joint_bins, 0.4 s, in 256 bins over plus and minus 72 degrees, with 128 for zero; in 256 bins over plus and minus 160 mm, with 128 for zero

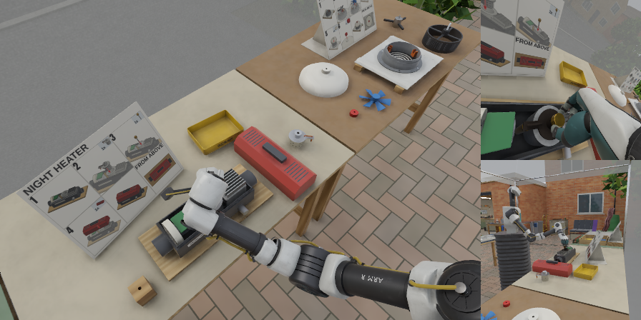R joints 36 11 78 -22 -92 54, 562 -403 138, -1 0 -100, 45 -89 -1, 11, tips 17 29 124, 15 65 125, 7 44 67, -10 40 60, -21 40 54. Torso joints 358. Base. Camera 314 2 931, 19 -56 -80, -95 -31 -1

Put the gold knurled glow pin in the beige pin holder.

117 151 146 194 145 59 0 128 128 128 128 128 128 128 128 125 128 129 126 128 129 126 128 128 128 128
